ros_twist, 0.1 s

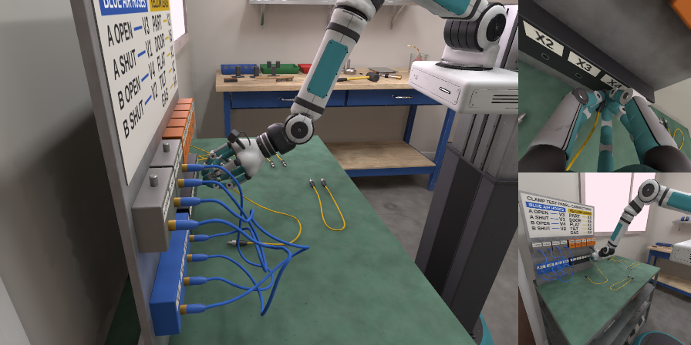R 767 253 135, 87 7 -49, -8 -96 -28, 11, tips 0 -13 146, 12 -4 146, 6 10 146, -7 16 148, -14 -8 148. Base. Camera 638 1001 520, 1 -90 -45, -100 -1 1

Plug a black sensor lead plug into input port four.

twist: {linear: {x: 0.000, y: 0.002, z: 0.005}, angular: {x: 0.00, y: 0.00, z: 0.00}}
gripper: {position: 0.007}
thumb: {thumb_x: 0.000, thumb_y: -0.012, thumb_z: 0.001}
index: {index_x: 0.000, index_y: 0.000, index_z: 0.000}
middle: {middle_x: 0.012, middle_y: 0.006, middle_z: 0.001}
ring: {ring_x: -0.012, ring_y: -0.001, ring_z: -0.007}
little: {little_x: -0.012, little_y: 0.001, little_z: -0.003}
cmd_vel: {linear: {x: 0.000, y: 0.000}, angular: {z: 0.00}}
